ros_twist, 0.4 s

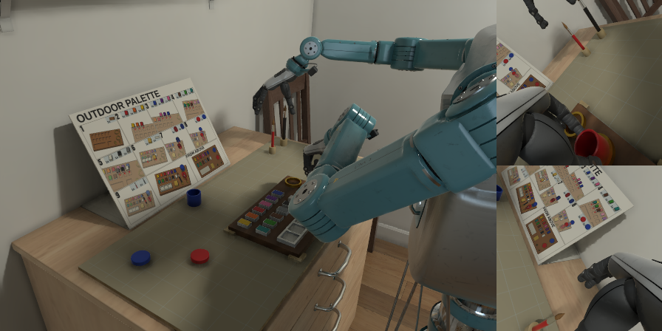R 652 -282 160, 0 0 -100, 87 50 0, 96, tips 15 -11 123, 23 104 125, 6 105 126. L 419 -104 61, 0 -1 -100, -97 25 0, 20, tips 16 -22 124, 16 -69 125, 7 -45 62. Base. Camera 88 742 554, 49 -75 -45, -84 -55 0

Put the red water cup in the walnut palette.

right_twist: {linear: {x: 0.000, y: 0.000, z: 0.000}, angular: {x: 0.00, y: 0.00, z: 0.00}}
right_gripper: {position: 0.065}
right_thumb: {thumb_x: 0.000, thumb_y: 0.030, thumb_z: -0.002}
right_index: {index_x: 0.000, index_y: -0.039, index_z: 0.001}
right_middle: {middle_x: 0.000, middle_y: -0.039, middle_z: 0.000}
left_twist: {linear: {x: -0.004, y: 0.001, z: 0.001}, angular: {x: 0.00, y: 0.00, z: 0.00}}
left_gripper: {position: 0.024}
left_thumb: {thumb_x: -0.005, thumb_y: 0.031, thumb_z: 0.005}
left_index: {index_x: -0.003, index_y: -0.030, index_z: 0.006}
left_middle: {middle_x: 0.000, middle_y: 0.000, middle_z: 0.000}
cmd_vel: {linear: {x: 0.000, y: 0.000}, angular: {z: 0.000}}
